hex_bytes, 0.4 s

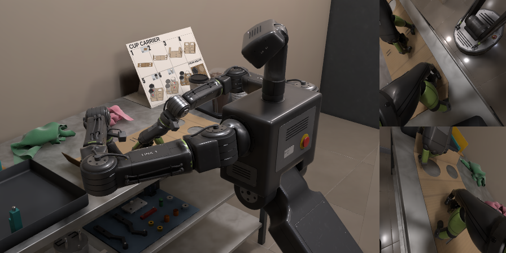R -143 843 1463, 0 100 0, -100 0 -8, 30, tips 16 16 107, 16 78 107, 6 44 74, -10 40 66, -21 39 59. L -266 821 1282, -31 88 -35, -58 -47 -67, 27, tips 16 -17 109, 16 -73 108, 6 -44 66, -10 -41 59, -21 -41 53. Base. Camera 842, 0 44 90, 100 0 0

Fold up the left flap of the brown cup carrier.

800800800800800800AFD8008008008008008008008008008008008008008008007F67267A689C7FD800B0480380C7FF7FA7E57FD80080C8357F48028257FB811816800800800
